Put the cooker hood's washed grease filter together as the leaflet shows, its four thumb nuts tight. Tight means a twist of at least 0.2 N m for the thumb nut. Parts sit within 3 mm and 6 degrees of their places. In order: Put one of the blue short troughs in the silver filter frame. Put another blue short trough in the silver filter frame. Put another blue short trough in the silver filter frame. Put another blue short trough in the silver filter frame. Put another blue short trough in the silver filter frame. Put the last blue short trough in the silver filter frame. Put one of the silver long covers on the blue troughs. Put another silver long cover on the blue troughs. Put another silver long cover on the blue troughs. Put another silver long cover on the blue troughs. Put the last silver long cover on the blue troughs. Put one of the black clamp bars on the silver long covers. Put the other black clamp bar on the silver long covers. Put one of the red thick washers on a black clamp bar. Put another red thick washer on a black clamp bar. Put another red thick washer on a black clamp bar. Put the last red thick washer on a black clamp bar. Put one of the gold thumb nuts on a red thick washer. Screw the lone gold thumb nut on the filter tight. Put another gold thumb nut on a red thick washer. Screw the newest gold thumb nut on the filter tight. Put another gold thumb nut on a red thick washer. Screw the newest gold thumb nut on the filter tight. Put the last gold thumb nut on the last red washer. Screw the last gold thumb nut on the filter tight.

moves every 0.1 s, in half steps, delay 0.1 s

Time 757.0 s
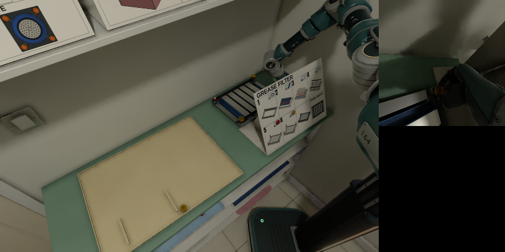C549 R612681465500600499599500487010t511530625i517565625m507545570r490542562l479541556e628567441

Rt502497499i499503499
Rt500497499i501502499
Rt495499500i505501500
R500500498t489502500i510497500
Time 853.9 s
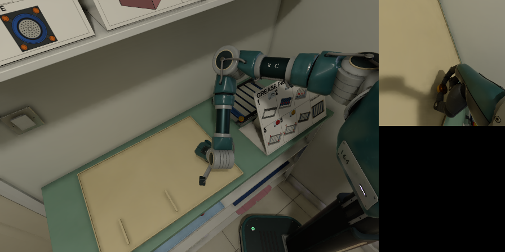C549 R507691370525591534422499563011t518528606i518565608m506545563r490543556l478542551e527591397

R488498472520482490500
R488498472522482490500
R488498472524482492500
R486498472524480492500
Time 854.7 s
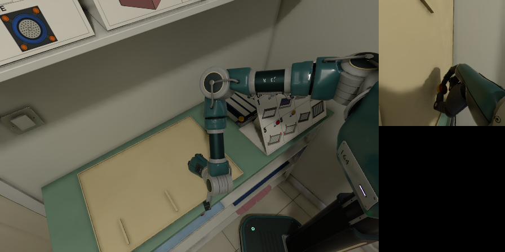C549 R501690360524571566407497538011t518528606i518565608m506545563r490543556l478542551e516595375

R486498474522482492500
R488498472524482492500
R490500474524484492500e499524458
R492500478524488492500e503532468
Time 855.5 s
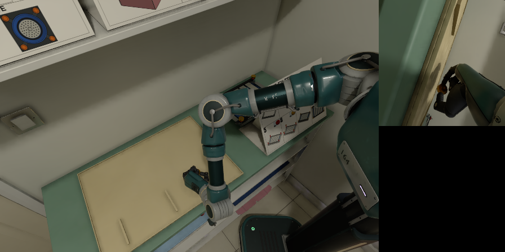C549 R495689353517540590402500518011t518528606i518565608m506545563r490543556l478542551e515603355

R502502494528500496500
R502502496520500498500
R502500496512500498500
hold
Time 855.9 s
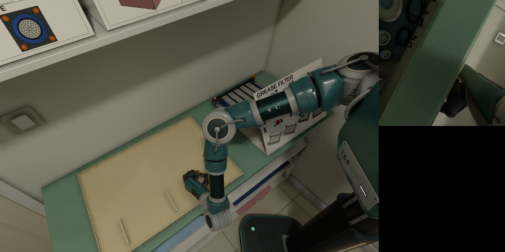C549 R495689352517521596402500518011t518528606i518565608m506545563r490543556l478542551e517609347

hold
hold
R500502498502500500500
R500504498506500500500
R502504498506500500500
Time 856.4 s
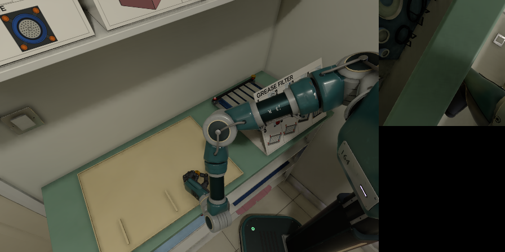C549 R495689352518519597402500518011t518528606i518565608m506545563r490543556l478542551e517610346

R502504498506500500500
R502504498
R502504498e506514504
R502502498502500500500e506514512
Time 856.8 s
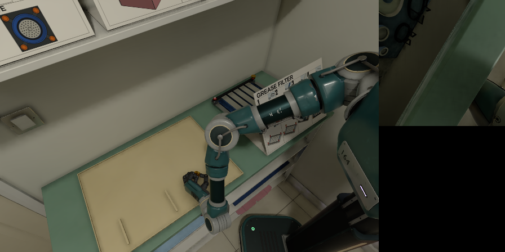C549 R495690352518515597402500518011t518528606i518565608m506545563r490543556l478542551e518612343

R504502500e506512512
R502502500
R502502498
R502504496
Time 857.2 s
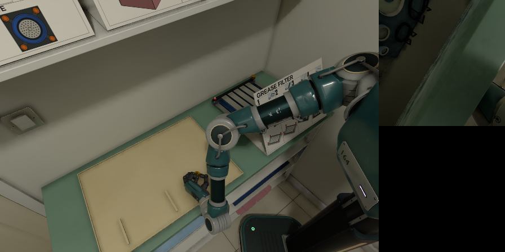C549 R495691352518514597402500518011t518528606i518565608m506545563r490543556l478542551e519615345

hold
R502502498
R502502498
R502504498
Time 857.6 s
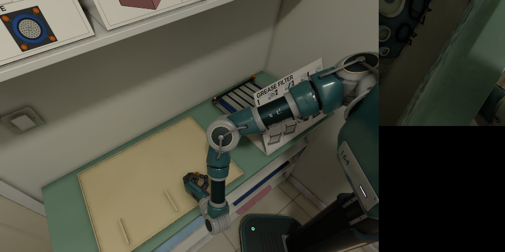C549 R495692352518514597402500518011t518528606i518565608m506545563r490543556l478542551e520615345

R502504500
R502498498t500502500i501494497
hold
R500496500
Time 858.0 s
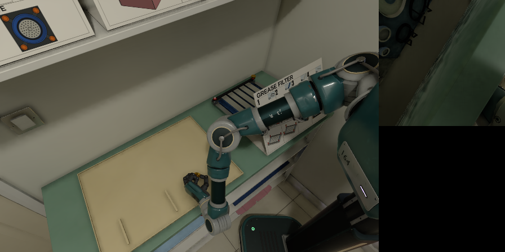C549 R495692351518514597402500518011t517528606i518564608m506545563r490543556l478542551e520616345

hold
R502498498
hold
Rt500502499i500496498
Rt500501500i500499500
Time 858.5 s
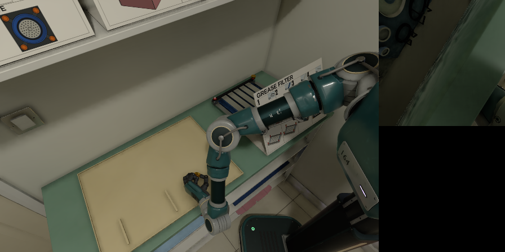C549 R495692352518514597402500518011t518528607i518564607m506545563r490543556l478542551e520615345

Rt500499500i500501500
Rt499498500i500502500
Rt499497500i500502500
Rt500497500i500503500
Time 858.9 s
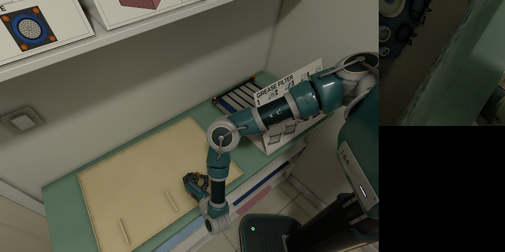C549 R495692352518514597402500518014t517526607i518566608m506545563r490543556l478542551e520615345

Rt499494500i499507500m500499503r500499502l500499501
Rt499494499i499507500m500500506r501496503l500500503
Rt499496499m500500506r500499505l500499503
Ri499502500m500500506r500499503l501498506
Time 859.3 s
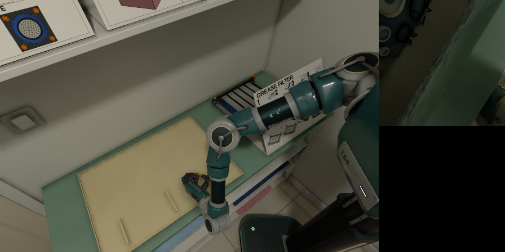C549 R495692352518514597402500518023t516520607i517573608m506544567r490541558l478541553e520615345

Rm500499505r500501505
Rm500499504r500499505l500500503
Rm500500503l500500502
Rr500500502
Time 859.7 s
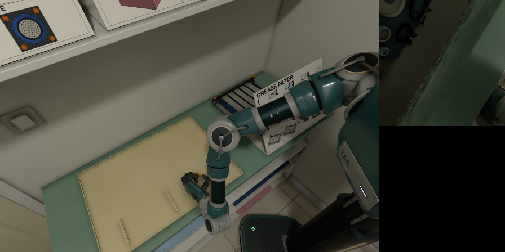C549 R495692352518514597402500518024t516519606i516574608m506543573r490541564l478540558e520615345

Rr500500501
Rr500500501
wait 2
R502492500498500500500
R502486500494500500500
R502476500490500502500
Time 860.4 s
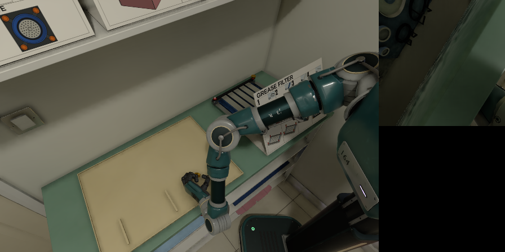C549 R495691352518514597402500518024t516519606i516574608m506544574r490540566l478539559e519615345

R502468500488500502500
R502470500482502504500
R502476500474502504500
R502482500468504507500
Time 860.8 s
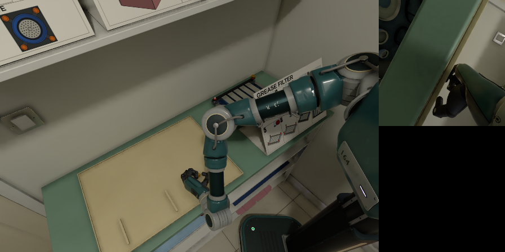C549 R495686352517524595402500518024t516519606i516574608m506544574r490540566l478539559e516608351

R502486500466504507500
R502488498464504507500
R502488500464504507500
R502488500466508509500
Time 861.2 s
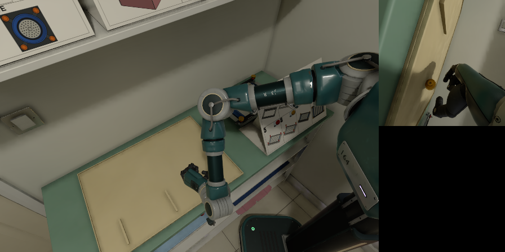C549 R495684352518548586402500520024t516519606i516574608m506544574r490540566l478539559e514600362

R502490500468510509500
R500490498472516510500e513490548
R500490498474524512500
R500490500476526512500
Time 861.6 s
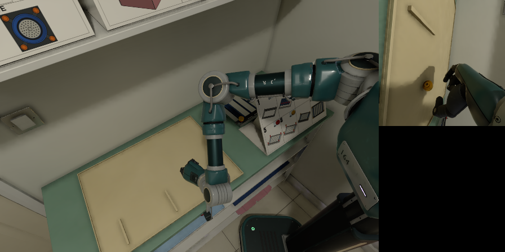C549 R495683351520568571404499528024t516519606i516574608m506544574r490540566l478539559e516595373

R500490502478526512500
R500492502478526510500
R500492500476526510500
R500492500476526512500
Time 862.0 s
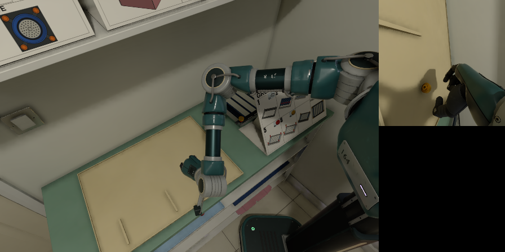C549 R495682351525581553411497546024t516519606i516574608m506544574r490540566l478539559e519595380

R502492500478528512500
R502494500480528512500
R502494500482528514500
R502494498486530516500
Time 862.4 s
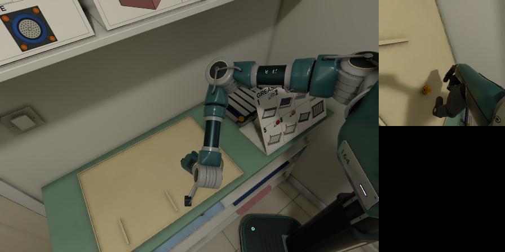C549 R495681351526590534423499563024t516519606i516574608m506544574r490540566l478539559e522595387

R502496496488530516500
R502496496490532516500
R502494496490532516500
R504494496490532518500
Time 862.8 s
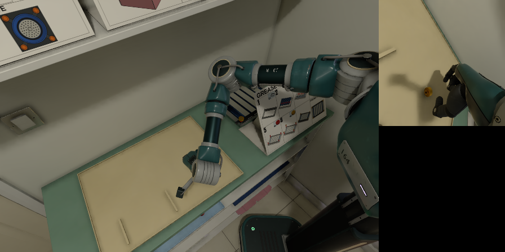C549 R495680350521596519439497579024t516519606i516574608m506544574r490540566l478539559e524596390

R504496496492530518500
R504496496492530516500
R504496496490532516500
R504496496490532516500
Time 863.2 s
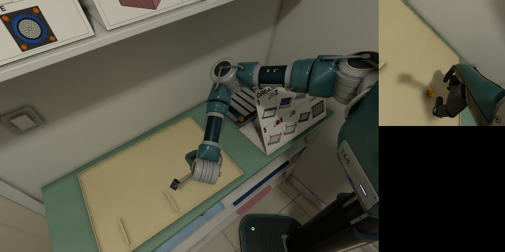C549 R495679349512599509460496591024t516519606i516574608m506544574r490540566l478539559e526599391

R504496496490530516500e504502508
R502496496492522512500e498494504
R502496496496514508500e496492500
R502496496498508504500e498494500
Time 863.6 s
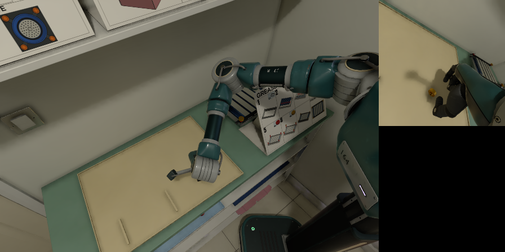C549 R495679348502600501480499598024t516519606i516574608m506544574r490540566l478539559e527599393

hold
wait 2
Rt500500501i499501502
Rt501496508i499508510
R502500498t501486516i498519516
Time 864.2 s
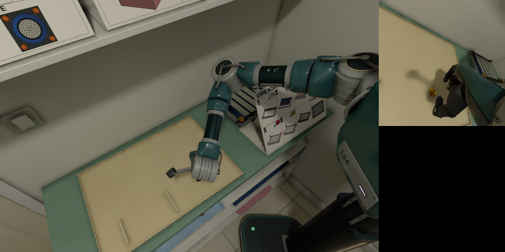C549 R495678348500600500483500599025t516519607i516575609m506544574r490540566l478539559e527599393

Rt499475515i499525513
Rt499475509i501519506
hold
Rt499493500i501505499
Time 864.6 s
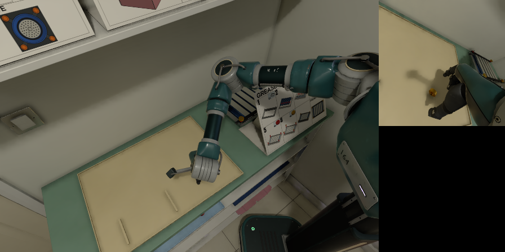C549 R495679348500600500483500599065t516493624i515602625m506544574r490540566l478539559e527599393

Rt499496499
hold
Rt500499500
R504500498t500507501i500495501
R506504496t500512502i500489502
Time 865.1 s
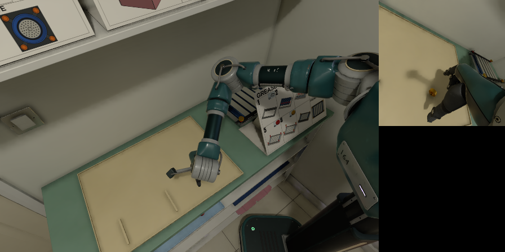C549 R495679348500600500483500599072t515488623i516606624m506544574r490540566l478539559e527599393

R508510494t500513501i500489501
R510516490t500512500i500488500
R510518492t500510500i500488500
R508520494t500511500i500488500
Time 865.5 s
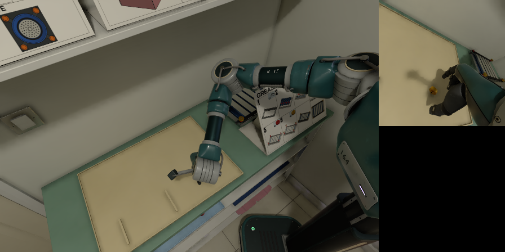C549 R496681347500600500483500599051t515502625i516592625m506544574r490540566l478539559e527600392

R506522496t500513500i500487500
R504524496t500503500i500497500
R502520498t500507499i500494499m500500497r500500497l501500498
R500514498t500501500i500497500m500499500r500500501l500500501
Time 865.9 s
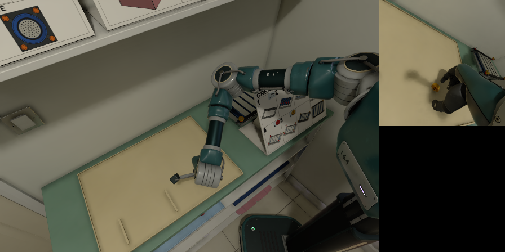C549 R497686346500600500483500599031t515515625i516578625m506544574r490540566l478539559e527603390

R502508498t500503500m500500501r500500501l500500501
Rt500501500m500500501r500500501
Rt500507499i500494499m500500498r500500498l500500499
Rt500501500i500499500m499500500r500500499l501500500
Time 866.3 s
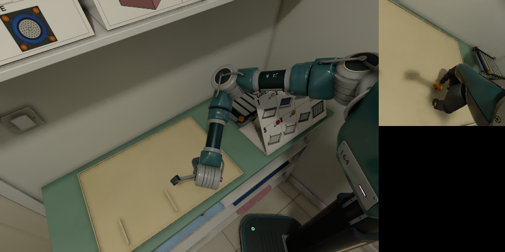C549 R497688346500600500483500599027t515517624i516575625m506543574r490540566l478539560e527604390

Ri500501500m500500501r500500501
R502498496r500500501
R500498494t500499500i499502500
R500498492
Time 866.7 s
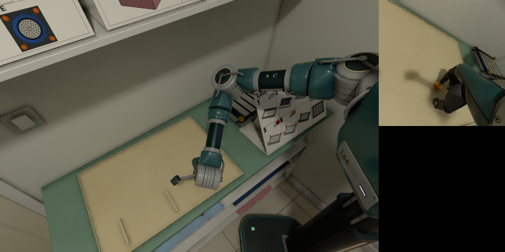C549 R497688346500600500483500599025t515518624i516575625m506543574r490540566l479539560e527604389

R500498492
R500498492
R500498490
R502500490
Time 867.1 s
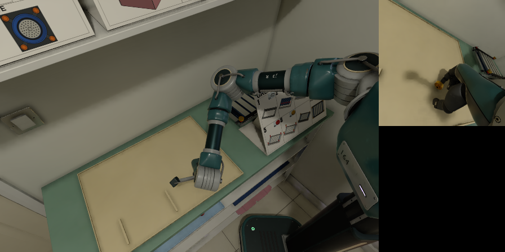C549 R496688345500600500483500599026t515518624i515575625m506544574r490540566l479539560e526604388

R502500490
R500500490
R500498488
hold
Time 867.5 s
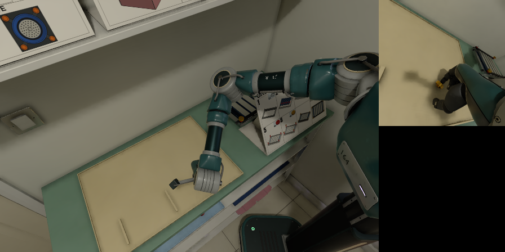C549 R496688343500600500483500599026t515518624i515575625m506544574r490540566l479539560e526605387

hold
R502500498
hold
hold
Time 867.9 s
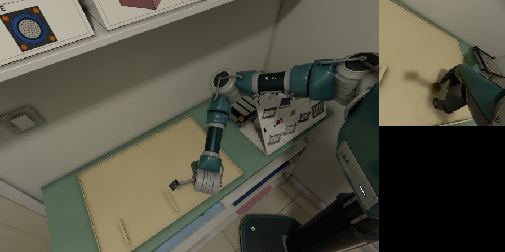C549 R496688342500600500483500599026t515518624i515575625m506544574r490540566l479539560e525605386

hold
R500500500500496500500t500502500i500498500
R496500504500488500500t500507499i501494499m500500498r500500498l500500499
R494500506500482502500t500502500i500499500m499500500r499500500l499500500
R496502506500482502500m500500501r500500501
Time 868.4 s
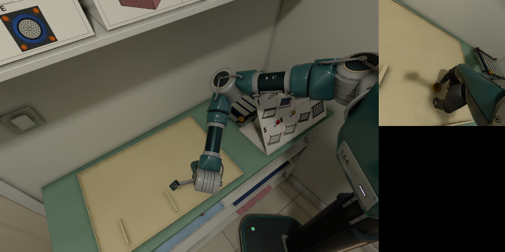C549 R495688343500600500479500598023t515520624i515573625m506543574r490540566l479539559e525604387

R496504504500484500500i500502501m500500501r500500501l500500501
R498506502500488500500t500498500
R498510500500492500500t500499500
R500510500
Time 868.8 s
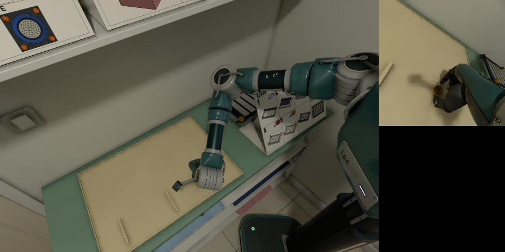C549 R494689344500600500468500595023t515521624i515574626m506543574r490540566l478539560e526603389

R500508500
R502504500
hold
R502500498
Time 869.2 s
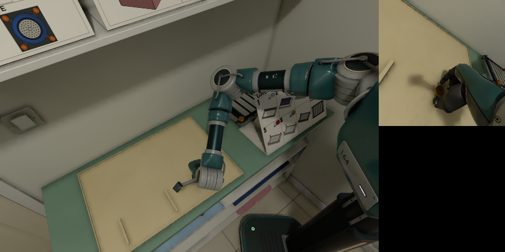C549 R494691344500600500467500594023t515520624i515574626m506543574r490540566l479539560e526604388

hold
R502500498
hold
Rt500501500i499498500
Rt500505500i499494500
Ri500494500
Rt500504500i500493499
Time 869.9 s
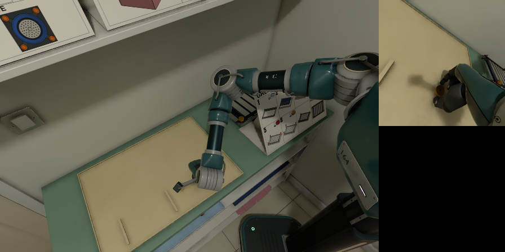C549 R494691344500600500467500594019t515523624i515571626m506543574r490540566l479539560e526604388

Rt500504500i500493499
Ri500494500
Rt500504500i500498500
Rt500503499i500497499l500500499
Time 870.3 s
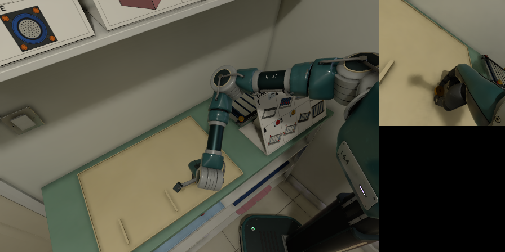C549 R494691344500600500467500594013t515526624i515565626m506543574r490540566l479539560e526604388

Rt500507498i501493497m500500497r500500498l500500498
Rt501510497i502489497r500500497l501500497
Ri502490497m500500497r500500497
Rt501511498m500500497r500500497l501501497
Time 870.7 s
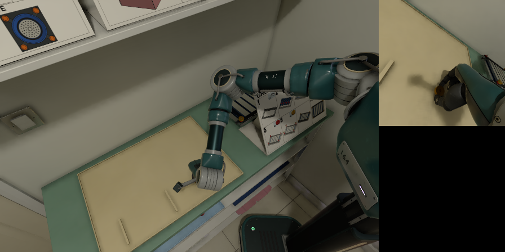C549 R494691344500600500467500594012t515527624i515564625m506544572r490540564l479539558e526604388

Rm500500497r500500497
Rm500500497r500500497l500500498
Rm500500497r500500497l500500498
hold
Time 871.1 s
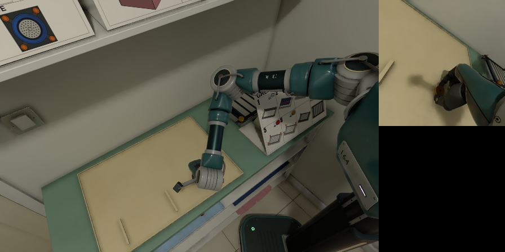C549 R494691344500600500467500594011t515527624i516564625m506544568r490540560l479540555e526604388

Rm500500497r500501497l500501498
hold
R502496498m500500497l500501498
R502494498
R502492498m500501498r500501499l500501499
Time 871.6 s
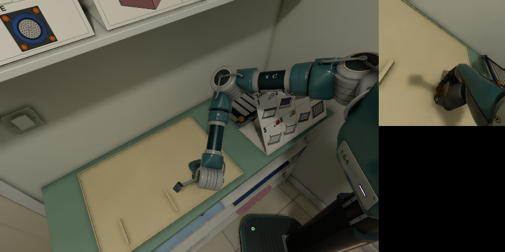C549 R494691344500600500467500594011t515527624i516564625m506544564r490541557l478541552e526604388

R500490498
R500486498
R502482498r499501499
R502480498
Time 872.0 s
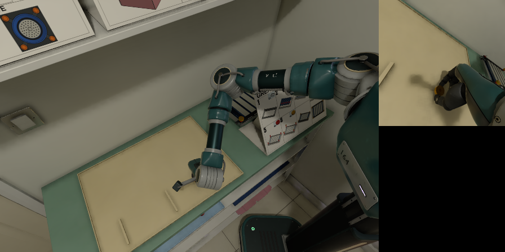C549 R494689344500600500467500594012t515527624i516564625m506545563r490542556l478542551e526603389

R502480500
R502486500502498500500
R504492498
hold
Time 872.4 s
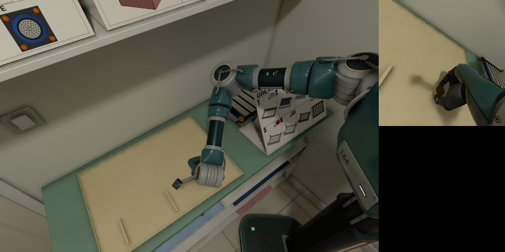C549 R494685345500600500466500594012t515527624i516564625m506545563r490542556l478542551e526601390

hold
R502486508
R502472520
R505460540
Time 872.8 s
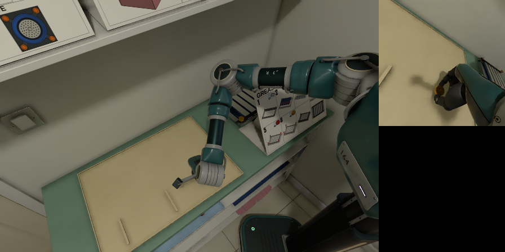C549 R494683346500600500466500594012t515527624i516564625m506545563r490542556l478542551e526600391

R507458558500498500500
R507468576500496500500
R511480584500494500500
R511488588500494500500
